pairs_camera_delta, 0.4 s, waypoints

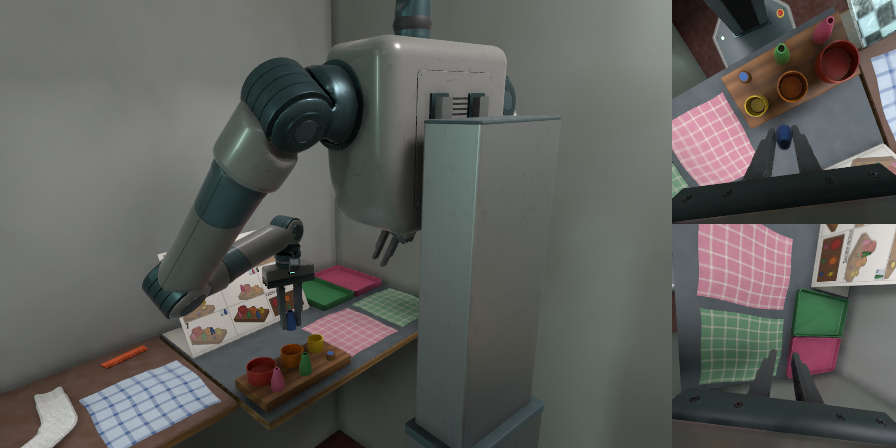R 144 114 1446, -29 79 53, -62 -58 52, 28. L -122 265 1189, 2 96 27, -90 13 -42, 29. Base. Camera 658, -2 -97 -26

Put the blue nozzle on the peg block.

R: position x=+0 y=+0 z=+0 | L: position x=+90 y=+16 z=-61 rotation rx=+0.2 ry=+26.7 rz=+7.4 grip=-4 | base forward=+0 left=+0 turn_left=+0.0
